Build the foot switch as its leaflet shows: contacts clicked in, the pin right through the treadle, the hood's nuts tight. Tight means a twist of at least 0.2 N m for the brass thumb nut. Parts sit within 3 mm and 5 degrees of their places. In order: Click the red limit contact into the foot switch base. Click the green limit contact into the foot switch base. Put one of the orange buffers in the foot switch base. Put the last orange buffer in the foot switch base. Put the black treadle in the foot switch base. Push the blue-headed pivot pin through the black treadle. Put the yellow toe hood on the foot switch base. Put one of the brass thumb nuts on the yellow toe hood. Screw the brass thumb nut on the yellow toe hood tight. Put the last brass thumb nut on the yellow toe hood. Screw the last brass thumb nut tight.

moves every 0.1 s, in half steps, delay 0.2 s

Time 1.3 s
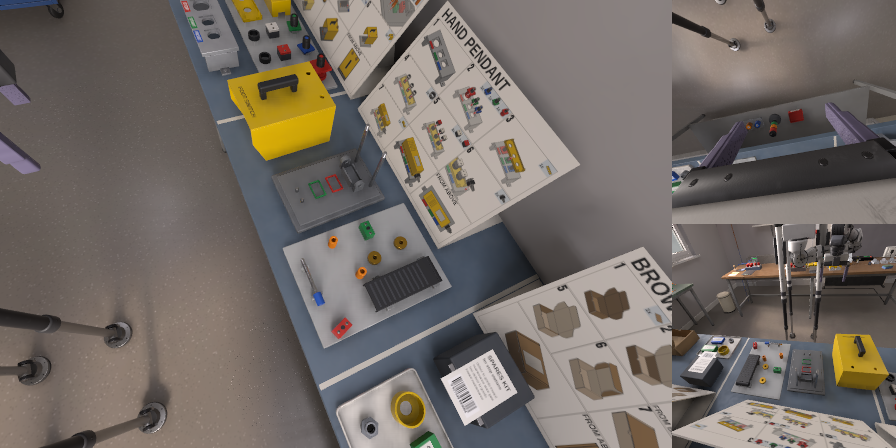C565 R408604323501600500459500591110e321573321

hold
B505500500
B518500500
B535500500
B547501500
B548501500
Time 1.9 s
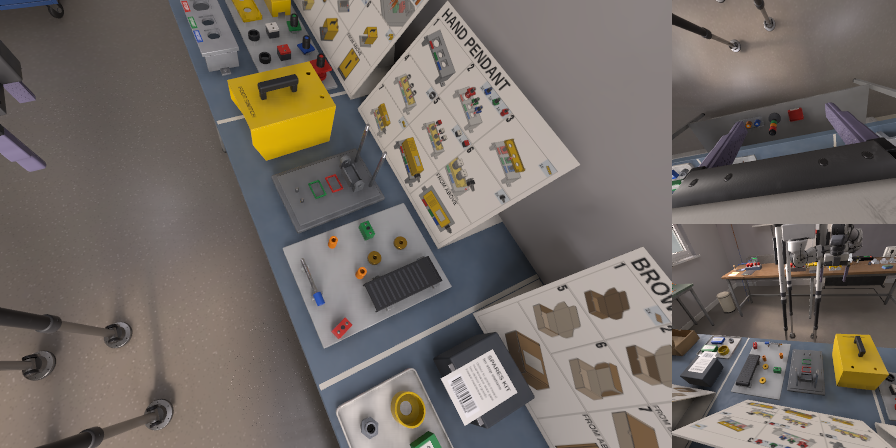C565 R413604326501600500459500591110e327573324

B539501500
B523500500
hold
hold
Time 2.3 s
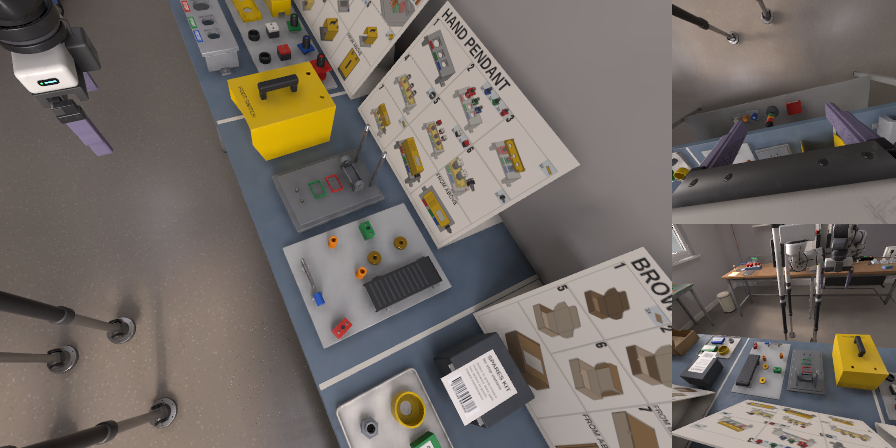C565 R429605334501600500459500591110e342573331

hold
hold
hold
hold
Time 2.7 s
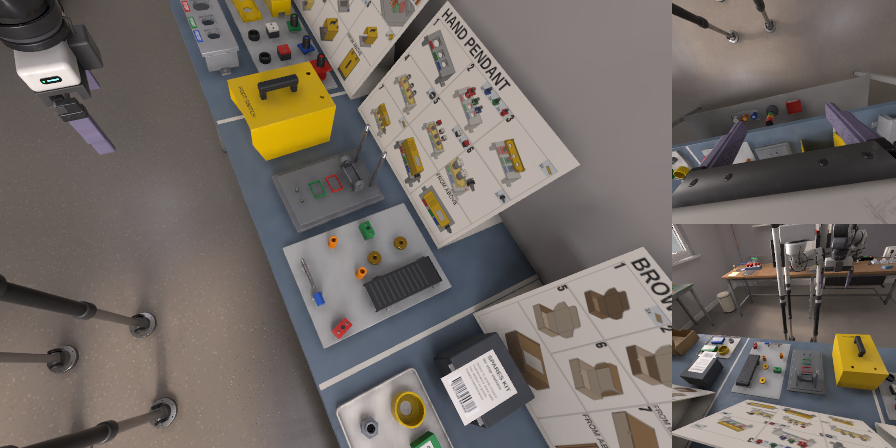C565 R428604333501600500459500591110e342573331

hold
R517508489499494498460e504480500
R538516475497486497460e514456503
R561526458494474496460e532456518
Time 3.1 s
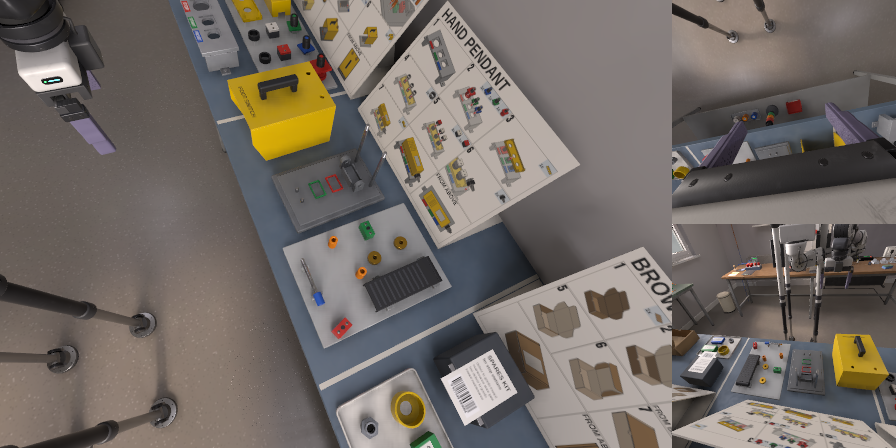C565 R429604333501600500459500591110e342573331

R578534447491462493500e551474532
R591538440486454490500e564484540
R594538437484448491460e569490542
R595538434484444491473e573492541
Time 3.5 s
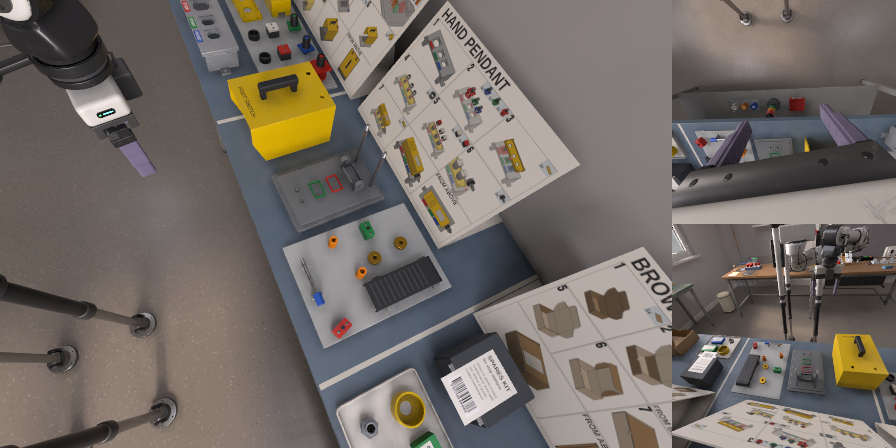C565 R445611322506600494437508577081e352565337

R595540434481442490500
R596538436478438491500
R596536438474436495500
R596536438473436495500
